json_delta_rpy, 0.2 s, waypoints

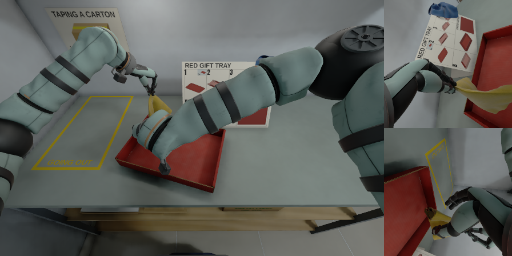R 480 124 965, 63 -16 -76, 24 97 0, 52, tips 13 7 105, 18 72 105, 4 72 106. L 636 152 1012, 6 4 -100, -63 78 0, 0, tips 9 -36 105, 18 -43 106, 3 -38 103. Base. Head 0 36. Camera 179 2 1314, 68 0 -73, 0 -100 0

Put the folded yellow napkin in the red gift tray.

{"right": {"position": {"x": 16.4, "y": 6.0, "z": -5.8}, "rotation": {"roll": -0.1, "pitch": -1.0, "yaw": 4.3}, "thumb": {"thumb_x": 0.1, "thumb_y": -0.6, "thumb_z": 0.0}, "index": {"index_x": 0.0, "index_y": -0.4, "index_z": -0.1}, "middle": {"middle_x": 0.0, "middle_y": 0.2, "middle_z": 0.0}}, "left": {"position": {"x": 0.2, "y": 0.0, "z": -0.1}, "thumb": {"thumb_x": 5.8, "thumb_y": -24.8, "thumb_z": -10.0}, "index": {"index_x": -2.6, "index_y": 17.3, "index_z": -7.8}, "middle": {"middle_x": 0.1, "middle_y": 2.9, "middle_z": -2.1}}, "head": {"pan": 0.1, "tilt": 0.1}}
